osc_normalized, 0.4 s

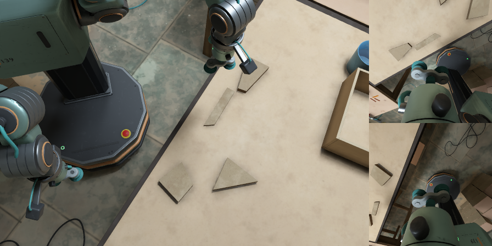R 510 75 980, 0 0 -100, 0 -100 0, 40. L 335 486 1023, 0 0 -100, 0 -100 0, 40. Camera 698 298 1683, -34 10 -94, 24 97 1

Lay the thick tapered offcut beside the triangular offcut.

[0.000, 0.000, 0.000, 0.000, 0.000, 0.000, -1.00, -0.029, 0.059, -0.033, 0.000, 0.001, 0.056, -1.00]
